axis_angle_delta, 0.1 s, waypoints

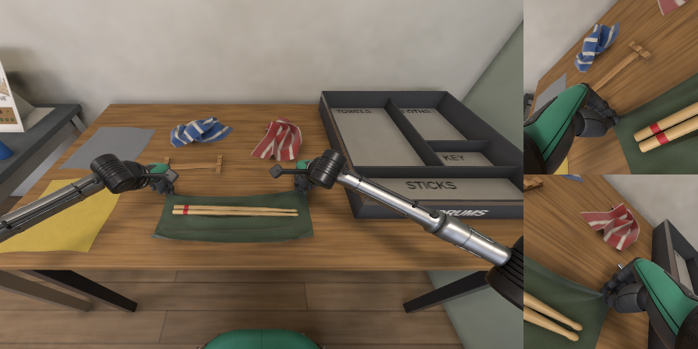R 515 -118 37, 0 0 -100, 100 0 0, 0, tips 16 41 125, 25 50 126, 5 49 126, -12 47 122, -28 49 110. L 505 278 34, 0 0 -100, -100 0 0, 0, tips 13 -48 123, 21 -46 124, 4 -50 126, -13 -46 122, -27 -49 109. Base. Head 0 43. Camera 119 0 536, 67 0 -74, 0 -100 0

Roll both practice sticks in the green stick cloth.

right position: -0.6 -0.4 0.8; rotation: 0.00 -1.00 -0.01 3.3; gripper: 0.0; thumb: 0.2 2.3 -1.0; index: -0.5 -1.3 -0.6; middle: 0.0 -0.8 -0.4; ring: 0.0 0.1 0.0; little: 0.0 0.1 0.0
left position: -0.6 0.3 0.8; rotation: -0.01 -1.00 0.00 3.4; gripper: 0.0; thumb: 0.4 -1.7 -0.8; index: -0.2 1.1 -0.4; middle: 0.1 0.8 -0.4; ring: 0.0 -0.1 0.0; little: 0.0 -0.1 0.0
base: 0.0 -0.1 0.0
head: 0.3 0.0
